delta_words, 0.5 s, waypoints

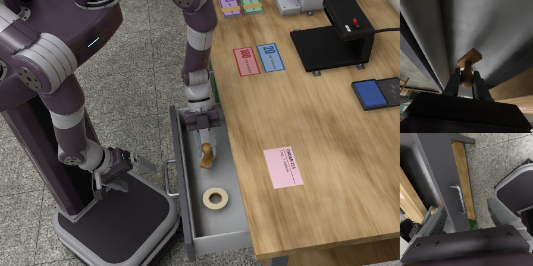R -256 960 690, 50 84 19, -84 53 -12, 94. L -70 989 791, 7 83 -55, 99 0 13, 30. Camera 1771, -7 75 66, 100 9 0

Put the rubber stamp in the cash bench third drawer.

R right 0 tipaway 0 L down 34 away 1 tipaway 0 close 10
